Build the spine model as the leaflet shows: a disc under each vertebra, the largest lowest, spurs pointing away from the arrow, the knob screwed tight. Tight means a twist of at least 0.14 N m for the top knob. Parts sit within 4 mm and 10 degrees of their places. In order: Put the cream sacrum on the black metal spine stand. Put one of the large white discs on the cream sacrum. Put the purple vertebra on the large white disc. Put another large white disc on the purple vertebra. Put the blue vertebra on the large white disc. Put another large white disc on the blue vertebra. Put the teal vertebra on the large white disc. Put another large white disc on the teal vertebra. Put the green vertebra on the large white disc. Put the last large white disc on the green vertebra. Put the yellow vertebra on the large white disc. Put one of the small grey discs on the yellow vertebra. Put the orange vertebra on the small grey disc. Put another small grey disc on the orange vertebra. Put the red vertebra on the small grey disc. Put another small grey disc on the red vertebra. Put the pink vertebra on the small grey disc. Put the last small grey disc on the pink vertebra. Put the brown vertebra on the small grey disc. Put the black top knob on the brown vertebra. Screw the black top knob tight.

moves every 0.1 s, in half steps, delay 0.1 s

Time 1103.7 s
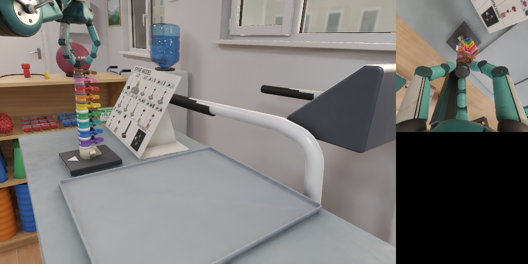C518 R420510443499600500580501440032t500476653i522513652m479512653e420485377

Rt500503500i496498500m501500500
Rt500502499i499500500m502499499
Rt500504498i495497498m506497497
hold
Ri496498498m505497498
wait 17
R502500499500510500500
R502500499500528500500
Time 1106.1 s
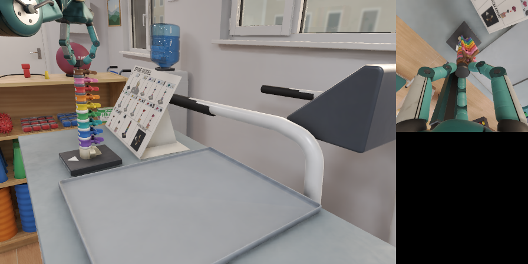C518 R420510443499600500580501440028t500479653i520512652m481511653e420485377

R500500500500542500500
R500500500500548500500
R502500499500548500500
R500500500500548500500
R499500498500536500500
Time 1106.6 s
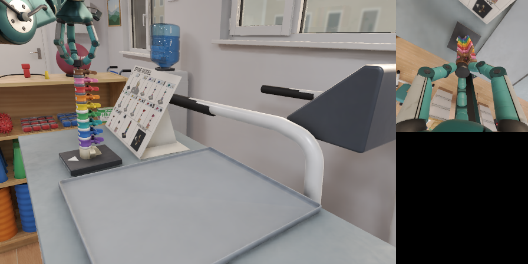C518 R420510443499600500555501416028t500479653i520512652m481511653e417489374

R501500497500518500500
R502500499
hold
hold
Rt500502499i498499499m502499499
Rt500501500i499500500m501500500
